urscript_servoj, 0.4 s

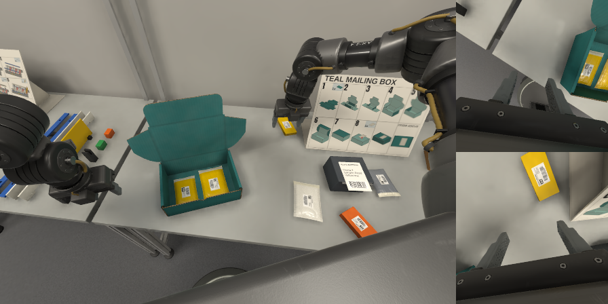R joints 102 39 -122 89 -63 -2 -26, 601 -374 124, 18 -10 -98, -25 -97 5, 84. L joints 110 36 -118 136 -69 -12 7, 428 246 172, 20 0 -98, 1 -100 0, 50. Torso joints 812. Head -14 52. Camera 123 -18 651, 60 -15 -79, -24 -97 0
servoj([1.7719, 0.6805, -2.1241, 1.5446, -1.1041, -0.0341, -0.4596]) # right
rq_move(60) # right
servoj([1.9148, 0.6253, -2.0608, 2.3783, -1.2038, -0.2099, 0.1281]) # left
rq_move(139) # left
set_torso([0.812])
set_head([-0.2460, 0.9092])

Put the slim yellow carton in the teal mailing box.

servoj([1.6639, 0.5441, -2.1860, 1.0197, -0.9980, 0.1677, -0.7551]) # right
servoj([1.9168, 0.6273, -2.0606, 2.3823, -1.2041, -0.2095, 0.1297]) # left
set_head([-0.2473, 0.9088])
